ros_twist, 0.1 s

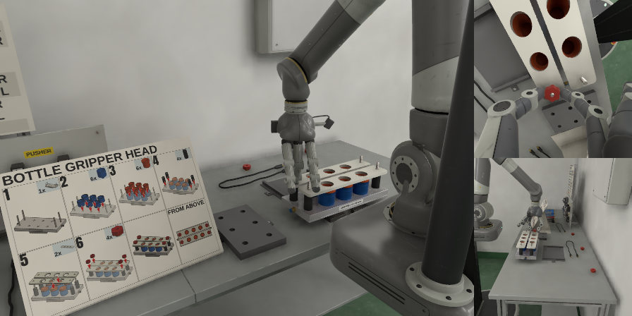R 421 23 130, 0 0 -100, -87 50 0, 28, tips 0 -28 176, 30 124 157, 0 23 179, -30 125 157. Base. Camera -268 625 524, 80 -48 -36, -53 -85 -4

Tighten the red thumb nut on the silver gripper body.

twist: {linear: {x: 0.000, y: 0.000, z: 0.000}, angular: {x: 0.00, y: 0.00, z: 0.00}}
gripper: {position: 0.012}
thumb: {thumb_x: 0.000, thumb_y: 0.053, thumb_z: -0.015}
index: {index_x: 0.000, index_y: -0.035, index_z: 0.030}
middle: {middle_x: 0.000, middle_y: -0.074, middle_z: -0.028}
ring: {ring_x: 0.000, ring_y: -0.034, ring_z: 0.029}
cmd_vel: {linear: {x: 0.000, y: 0.000}, angular: {z: 0.00}}
